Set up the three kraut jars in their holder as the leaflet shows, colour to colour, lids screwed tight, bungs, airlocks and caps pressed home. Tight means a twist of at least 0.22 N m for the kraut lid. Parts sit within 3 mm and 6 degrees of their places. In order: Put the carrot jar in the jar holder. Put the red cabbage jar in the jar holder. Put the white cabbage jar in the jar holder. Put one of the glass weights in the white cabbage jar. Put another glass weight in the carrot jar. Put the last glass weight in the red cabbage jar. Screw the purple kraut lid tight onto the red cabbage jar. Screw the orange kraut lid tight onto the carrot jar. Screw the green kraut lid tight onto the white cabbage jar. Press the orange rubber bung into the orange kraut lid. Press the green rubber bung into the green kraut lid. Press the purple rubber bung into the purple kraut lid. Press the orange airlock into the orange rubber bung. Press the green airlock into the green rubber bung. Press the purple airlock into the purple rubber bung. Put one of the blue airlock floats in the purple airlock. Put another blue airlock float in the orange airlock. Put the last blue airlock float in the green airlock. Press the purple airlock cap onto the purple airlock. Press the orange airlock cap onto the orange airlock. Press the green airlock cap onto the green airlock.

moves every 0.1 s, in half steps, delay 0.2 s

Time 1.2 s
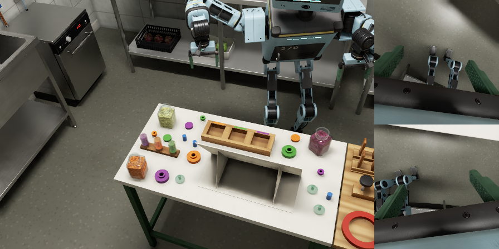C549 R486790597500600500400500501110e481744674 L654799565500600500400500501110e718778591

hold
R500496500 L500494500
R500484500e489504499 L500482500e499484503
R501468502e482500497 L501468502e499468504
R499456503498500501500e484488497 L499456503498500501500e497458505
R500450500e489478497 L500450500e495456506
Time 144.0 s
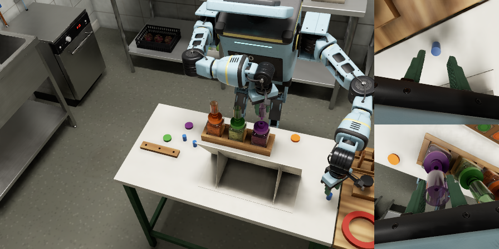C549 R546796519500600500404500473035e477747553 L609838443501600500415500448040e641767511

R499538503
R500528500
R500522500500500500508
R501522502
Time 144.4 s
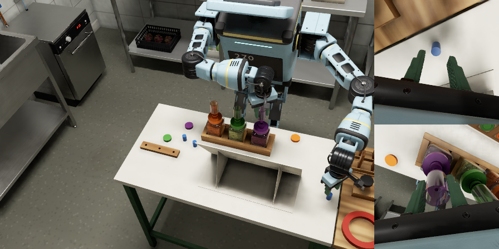C549 R546802519500600500404500473035e477751552 L609838443501600500415500448040e641767511

R500514500
hold
hold
hold
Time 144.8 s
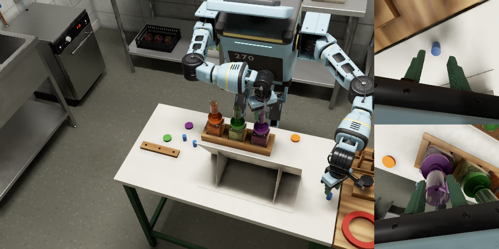C549 R546806519500600500404500473035e477753552 L609838443501600500415500448040e641767511

R500500500500500500514
R500500500500500500511
hold
hold
R500488500
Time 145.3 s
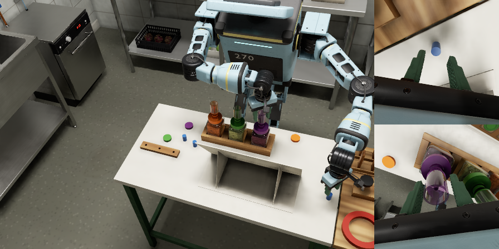C549 R546806519500600500404500473046e477753552 L609838443501600500415500448040e641767511

R502464499
R502450499e503466503
R503452501
R500466500
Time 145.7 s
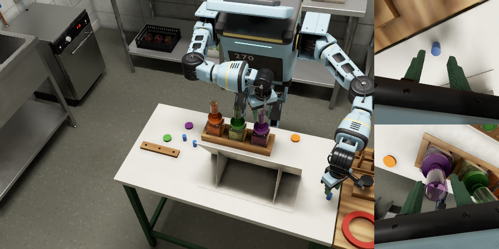C549 R546803519500600500404500474046e477751552 L609838443501600500415500448040e641767511

R500486500
hold
R500500500
R500500500500500500477
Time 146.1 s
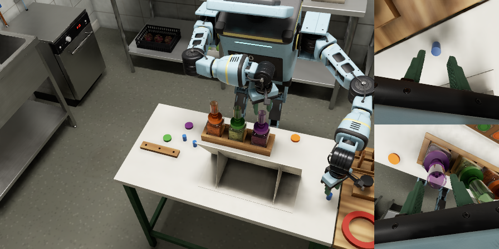C549 R547795519500600500404500473046e477747553 L609838443501600500415500448040e641767511

hold
hold
hold
hold
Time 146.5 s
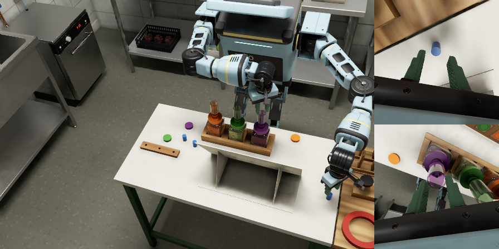C549 R547795519500600500404500473024e477747553 L609838443501600500415500448040e641767511

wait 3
R500502500
R498510501e498494501
R497514499e496492501
R497510499e498494501
hold
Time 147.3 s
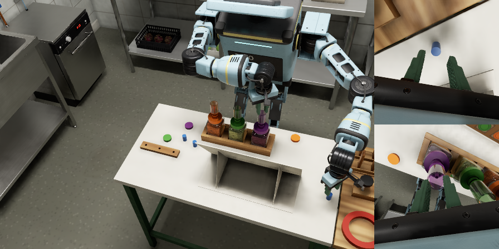C549 R546797519500600500404500473023e477746553 L609838443501600500415500448040e641767511

R500502500
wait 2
R500498500
R500492500e501486502
R500484500e501476504
R500488500e501482504
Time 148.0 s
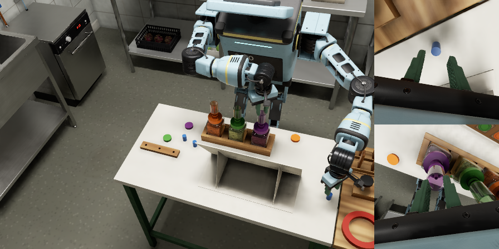C549 R546797519500600500404500473023e477745553 L609838443501600500415500448040e641767511

hold
hold
hold
hold
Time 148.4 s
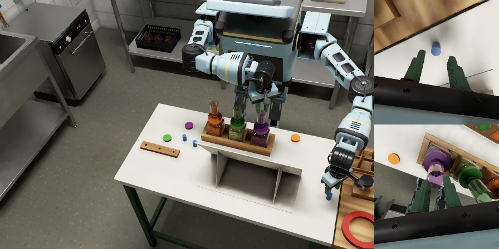C549 R546795519500600500404500473023e477742554 L609838443501600500415500448040e641766511

hold
hold
R501498502
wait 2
L500504500
